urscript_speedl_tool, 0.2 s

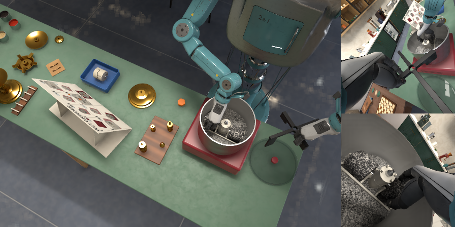R 172 1174 483, -6 99 13, -46 9 -88, 53, tips 16 11 124, 22 79 125, 5 80 126. L 459 987 334, 0 100 0, 95 0 32, 8, tips 15 -35 125, 21 -58 125, 4 -58 124. Base. Camera 1360, -1 92 40, 100 2 0

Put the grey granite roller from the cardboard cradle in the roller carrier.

speedl(in_tool([0.003, 0.000, 0.017, 0.00, 0.00, 0.00]), a=5) # right
rq_move(153) # right
set_thumb([0.000, 0.000, 0.000]) # right
set_index([0.000, 0.000, 0.000]) # right
set_middle([0.000, 0.000, 0.000]) # right
speedl(in_tool([0.000, 0.000, 0.000, 0.00, 0.00, 0.00]), a=5) # left
rq_move(255) # left
set_thumb([0.000, 0.000, 0.000]) # left
set_index([0.000, 0.000, 0.000]) # left
set_middle([0.000, 0.000, 0.000]) # left
set_base([0.000, 0.000, 0.00])
